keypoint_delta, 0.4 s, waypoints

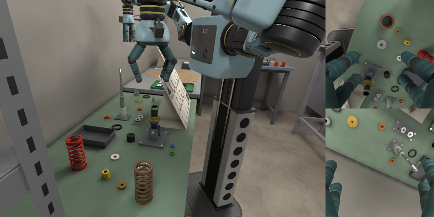R -199 68 1152, 0 100 -8, 31 -7 -95, 112, tips 19 -66 131, 19 66 131, -19 66 131, -19 -66 131. L -26 116 482, 0 100 0, -97 0 -22, 55, tips 19 36 131, 19 -36 131, -19 -36 131, -19 36 131. Base. Camera 511, 1 40 92, 100 -3 0

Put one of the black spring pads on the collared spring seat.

R502543507488518421520453448 L500500500495500500504500502t500500500i500500500m500500500r500500500 B500500500
